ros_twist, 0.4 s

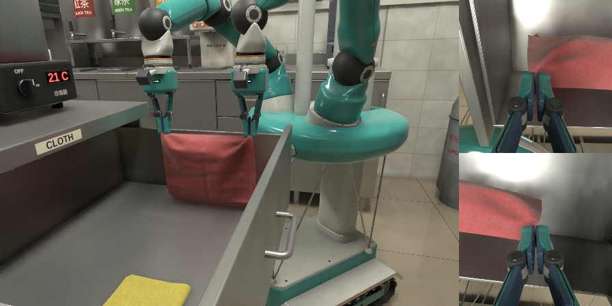R 573 92 809, 3 8 -100, 82 -57 -2, 1. L 424 245 813, 0 0 -100, 70 -71 0, 2. Camera 781 811 990, -45 -83 -32, -88 48 -3

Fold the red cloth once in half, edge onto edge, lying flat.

right_twist: {linear: {x: 0.076, y: 0.072, z: -0.118}, angular: {x: 0.33, y: -0.14, z: 0.00}}
right_gripper: {position: 0.000}
left_twist: {linear: {x: 0.079, y: 0.078, z: -0.117}, angular: {x: 0.00, y: 0.00, z: 0.00}}
left_gripper: {position: 0.000}
